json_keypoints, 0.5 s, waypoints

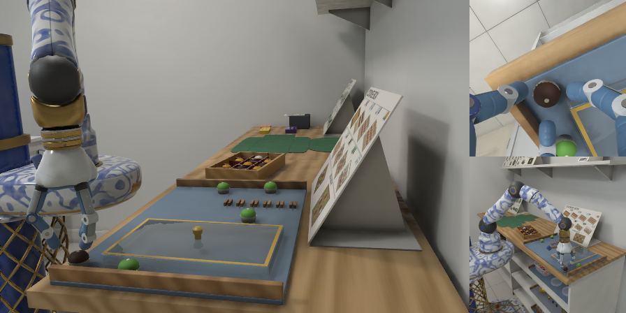R 339 -443 59, 1 0 -100, 85 53 1, 43, tips 0 -30 147, 25 14 146, -26 14 147. Base. Camera 729 -1019 307, -20 96 -19, 98 19 -4
{"arm": {"points": [338.2, -442.3, 178.7, 312.7, -459.2, 58.6, 366.0, -426.3, 58.9], "thumb": [0.0, -29.6, 146.8], "index": [25.3, 14.3, 146.3], "middle": [-25.6, 14.5, 146.8]}, "base": [0.0, 0.0, 0.000]}

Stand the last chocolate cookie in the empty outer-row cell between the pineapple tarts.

{"arm": {"points": [346.3, -445.6, 158.3, 320.7, -462.5, 38.1, 374.1, -429.5, 38.5], "thumb": [0.0, -29.7, 146.8], "index": [25.4, 14.3, 146.3], "middle": [-25.7, 14.5, 146.8]}, "base": [0.0, 0.1, 0.000]}
